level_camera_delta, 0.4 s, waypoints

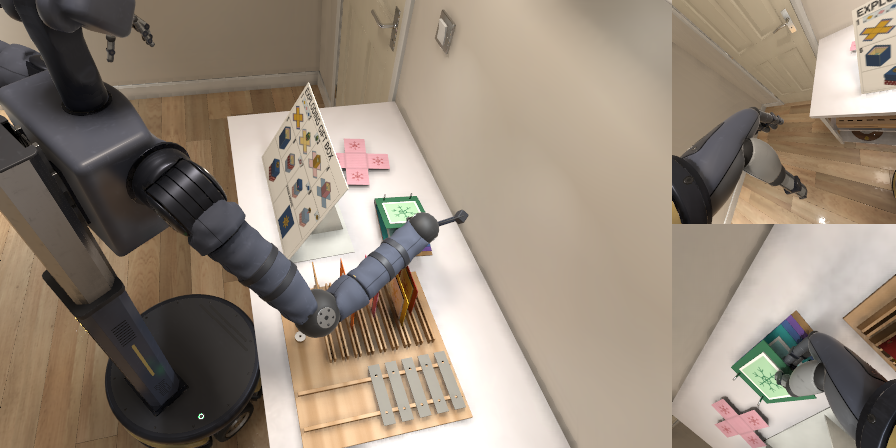R 261 936 772, -15 36 92, 30 90 -31, 0, tips 16 42 123, 17 59 127, 4 55 126, -10 40 62, -21 39 56. L -501 660 1096, 0 100 0, -66 0 -75, 96, tips 15 12 123, 21 -106 124, 4 -106 125, -13 -107 122, -28 -104 102. Base. Camera 1002, 5 78 63, 100 -6 0

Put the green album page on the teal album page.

R500500500500500500510t499493501i500505500m501506500r500500501l500500501 L500500500 B500500500
